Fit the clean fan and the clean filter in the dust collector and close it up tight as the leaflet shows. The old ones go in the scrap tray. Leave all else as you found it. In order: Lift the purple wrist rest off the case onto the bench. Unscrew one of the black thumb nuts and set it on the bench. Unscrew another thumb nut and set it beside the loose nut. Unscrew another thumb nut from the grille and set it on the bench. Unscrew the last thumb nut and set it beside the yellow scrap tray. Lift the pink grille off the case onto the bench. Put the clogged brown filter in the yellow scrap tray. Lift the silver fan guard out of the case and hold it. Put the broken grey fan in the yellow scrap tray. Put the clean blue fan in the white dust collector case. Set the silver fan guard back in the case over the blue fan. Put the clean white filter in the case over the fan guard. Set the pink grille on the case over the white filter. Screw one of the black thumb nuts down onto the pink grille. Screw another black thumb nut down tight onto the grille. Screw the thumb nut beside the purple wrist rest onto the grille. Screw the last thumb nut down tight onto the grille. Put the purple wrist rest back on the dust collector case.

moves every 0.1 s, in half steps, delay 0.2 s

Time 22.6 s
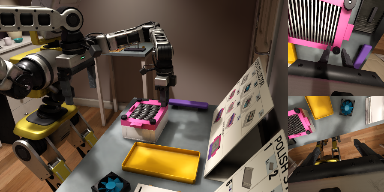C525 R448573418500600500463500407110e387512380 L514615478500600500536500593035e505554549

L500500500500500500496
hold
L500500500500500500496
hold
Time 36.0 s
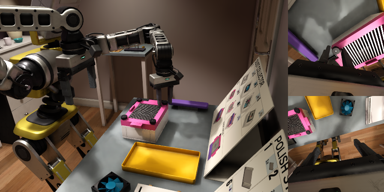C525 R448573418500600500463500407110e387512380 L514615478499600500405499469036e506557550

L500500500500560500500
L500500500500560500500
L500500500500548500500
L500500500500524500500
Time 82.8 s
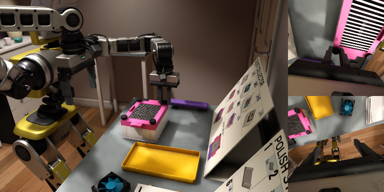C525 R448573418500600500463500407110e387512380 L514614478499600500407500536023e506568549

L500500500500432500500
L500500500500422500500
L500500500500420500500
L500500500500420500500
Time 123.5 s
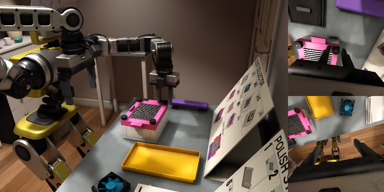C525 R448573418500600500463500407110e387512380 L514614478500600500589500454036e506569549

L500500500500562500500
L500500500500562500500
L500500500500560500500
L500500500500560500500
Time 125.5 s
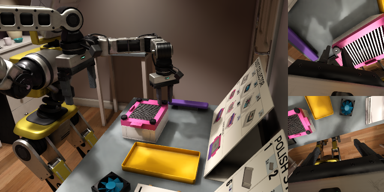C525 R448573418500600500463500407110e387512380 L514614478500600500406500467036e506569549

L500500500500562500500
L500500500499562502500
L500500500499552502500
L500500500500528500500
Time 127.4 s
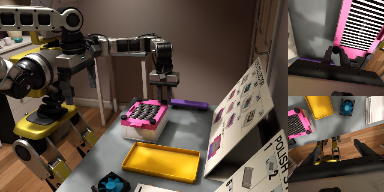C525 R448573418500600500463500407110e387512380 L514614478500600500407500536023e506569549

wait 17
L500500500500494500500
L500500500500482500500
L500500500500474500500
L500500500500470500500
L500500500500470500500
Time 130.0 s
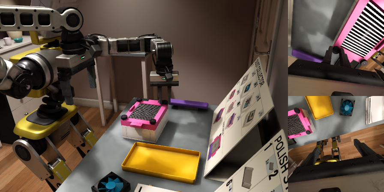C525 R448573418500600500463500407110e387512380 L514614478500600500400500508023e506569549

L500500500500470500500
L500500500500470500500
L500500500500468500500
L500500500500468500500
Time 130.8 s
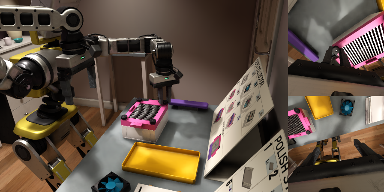C525 R448573418500600500463500407110e387512380 L514614478500600500407500462023e506570549

L500500500501470498500
L500500500500474500500
hold
hold
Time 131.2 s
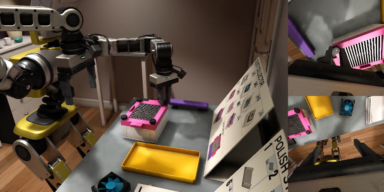C525 R448573418500600500463500407110e387512380 L514614478500600500419500442023e506570549

L502500501500498500500
L502500501500476500500
L500500500500450500500
L500500500501436498500
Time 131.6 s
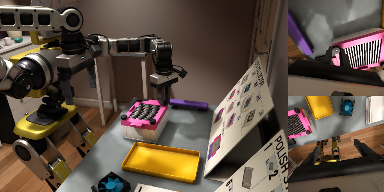C525 R448573418500600500463500407110e387512380 L514614478500600500423500437023e506570549

L500500500501434498500
L500500500500434500500
L500500500500432500500
L502500501500432500500
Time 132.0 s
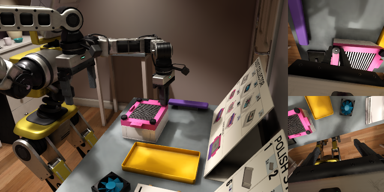C525 R448573418500600500463500407110e387512380 L514614478500600500456500410023e506570549

L500500500500432500500
L500500500500432500500
L500500500502432501500
L500500500502432501500
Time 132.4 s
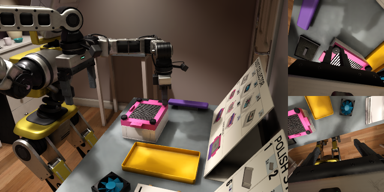C525 R448573418500600500463500407110e387512380 L514614478500600500506500400023e506571549

L500500500500432500500
L500500500500434500500
L500500500500434500500
L500500500500434500500
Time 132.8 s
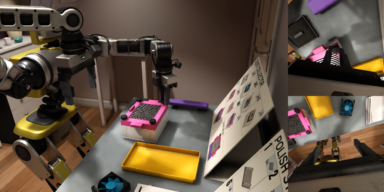C525 R448573418500600500463500407110e387512380 L514614478500600500555500416023e506571549

L500500500500456500500
L500500500500482500500
hold
hold
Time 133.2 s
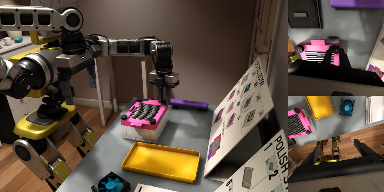C525 R448573418500600500463500407110e387512380 L514614478500600500584500446023e506572548

hold
hold
L500498500
L499496502
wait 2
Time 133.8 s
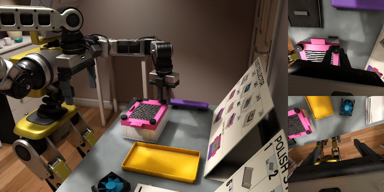C525 R448573418500600500463500407110e387512380 L514614478500600500586500449023e506572548

L500498500
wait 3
L500498500
hold
L500498500
hold
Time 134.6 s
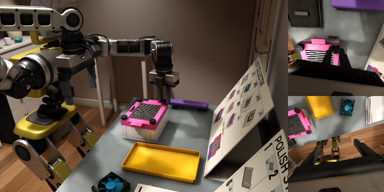C525 R448573418500600500463500407110e387512380 L514613478500600500586500449023e506572548

hold
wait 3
L500488500
L502476501
L502466504e502472501
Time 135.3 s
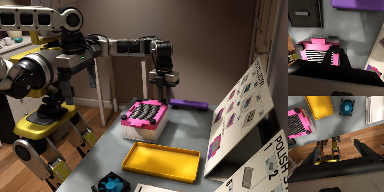C525 R448573418500600500463500407110e387512380 L514613478500600500586500449023e506572548

L505464507500498500500e501464507
L514472524500492500500
L525488542500488500500
L534500554500484500500
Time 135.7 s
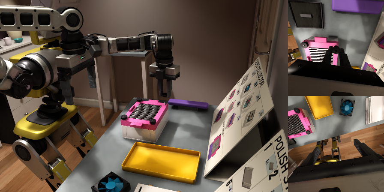C525 R448573418500600500463500407110e387512380 L515605479500600500586500450023e506566549

L538510558502484501500
L537522553502484501500
L532534541500486500500
L519548523
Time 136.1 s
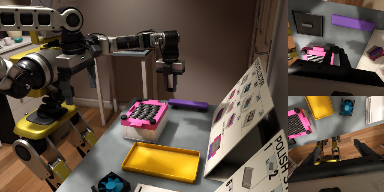C525 R448573418500600500463500407110e387511380 L522606491500600500592500460023e504566558

L508560507
L501570498
L499570497
L498562499
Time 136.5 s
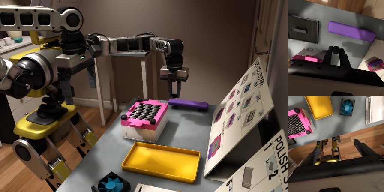C525 R448573418500600500463500407110e387511380 L526617495500600500593500464023e502570562

L500550500
L502538501
L502528501
L500514500e500498500
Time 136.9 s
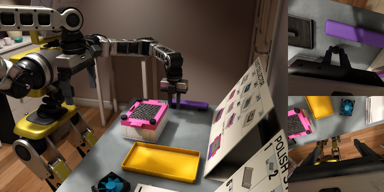C525 R448573418500600500463500407110e387511380 L526630495500600500593500464023e501576563

hold
hold
hold
L500500500
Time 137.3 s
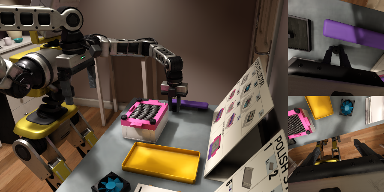C525 R448573418500600500463500407110e387511380 L526633495500600500593500464023e501576563

hold
L498502499
L498504499
L498506499
L499506502
L499506502
L500508500
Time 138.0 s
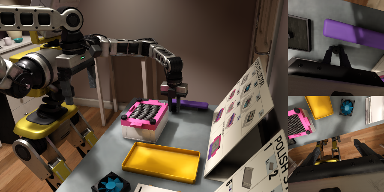C525 R448573418500600500463500407110e387511380 L526633495500600500593500464023e501577563

L498508499
L500506500
L499506502
L500500500
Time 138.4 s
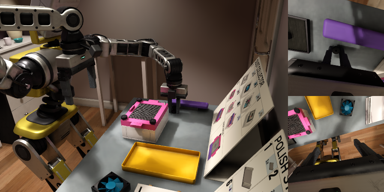C525 R448573418500600500463500407110e387511380 L526635495500600500593500464023e501577563

hold
L500500500
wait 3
L500500500500500500514
L500500500500500500513
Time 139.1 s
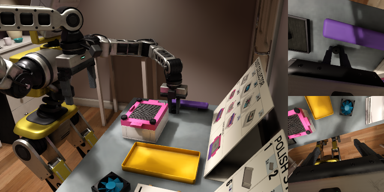C525 R448573418500600500463500407110e387511380 L526635495500600500593500464023e501577563

hold
hold
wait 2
L500490500
L500476500
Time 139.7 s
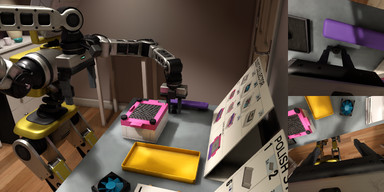C525 R448573418500600500463500407110e387511380 L526635495500600500593500464036e501577563

L499460497
L499452497
L498442499500506500500
L497438501502514501500
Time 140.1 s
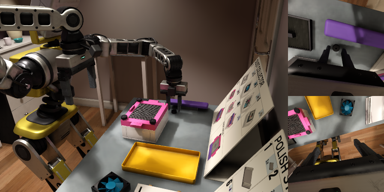C525 R448573418500600500463500407110e387511380 L525630495500600500593500464036e501576563

L498446499502524501500
L498458499500534500500
L497464501500538500500
L496464500500538500500
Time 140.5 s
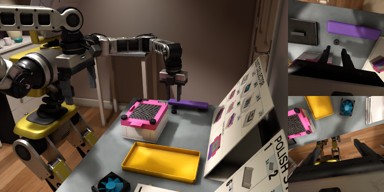C525 R448573418500600500463500407110e387511380 L525619494500600500591500458036e502571562

L495464497500538500500
L495464497500540500500
L490474497500540500500
L488484498500538500500
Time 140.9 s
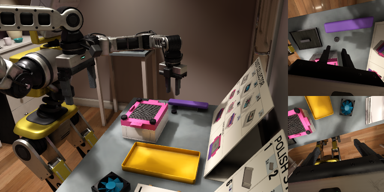C525 R448573418500600500463500407110e387511380 L524610494500600500573500431036e502568562

L484492496500538500500
L482498495500538500500
L480500495500538500500
L480498498500538500500
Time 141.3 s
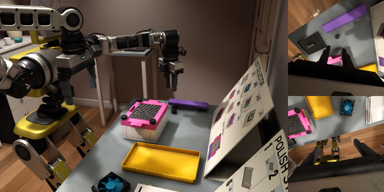C525 R448573418500600500463500407110e387511380 L522606493500600500549500413036e503566561

L480496498500538500500
L482496499500538500500
L483498497500538500500
L483498497500538500500
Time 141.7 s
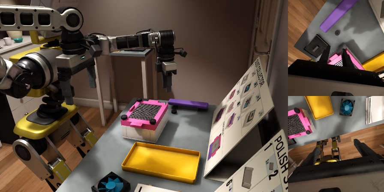C525 R448573418500600500463500407110e387511380 L517605493500600500522500402036e503566562

L480496495500538500500
L480496495500538500500
L481498494500538500500e501492498
L480498495500538500500
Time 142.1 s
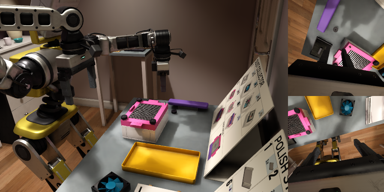C525 R448573418500600500463500407110e387511380 L513604492500600500493500400036e503566562

L480496498500538500500
L482496499502538501500
L483498497502538501500
L481502496500538500500
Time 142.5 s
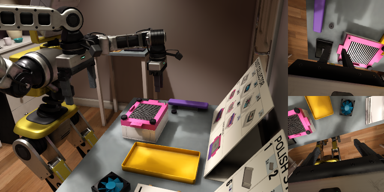C525 R448573418500600500463500407110e388511379 L509604491501600500464500407036e503565561

L479504497499538502500
L479504497499538502500
L479504497500538500500
L477502496500538500500
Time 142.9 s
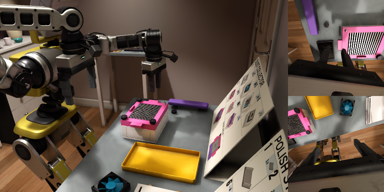C525 R448573418500600500463500407110e388511379 L505604491500600500439500421036e503566561

L480502495500538500500
L481502496500538500500
L480502495500538500500
L480502495500538500500e502488501
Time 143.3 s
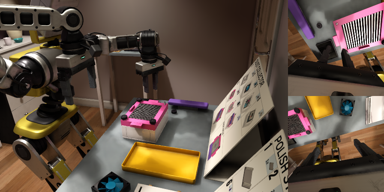C525 R448573418500600500463500407110e387511379 L500605490500600500418500442036e503566560

L480504498500538500500e501478503
L480502498500538500500
L479502497500538500500
L477504496500538500500
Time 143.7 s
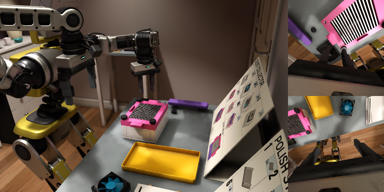C525 R448573418500600500463500407110e387511379 L496605489501600500405501468036e503564560

L479504497500538500500
L480504498499538502500
L483504497499538502500
L484508496500538500500
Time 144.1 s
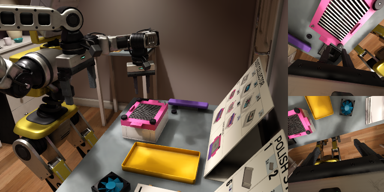C525 R448573418500600500463500407110e387511380 L491606489501600500400501497036e504564558

L490516497500534500500
L497522498502528501500
L500522500500520500500
L500516500500514500500
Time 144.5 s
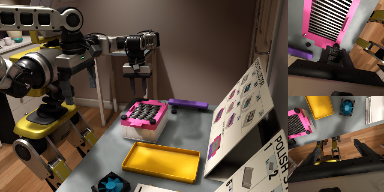C525 R448573418500600500463500407110e387511380 L488608488500600500403500525036e504566557

hold
L500502500
hold
hold
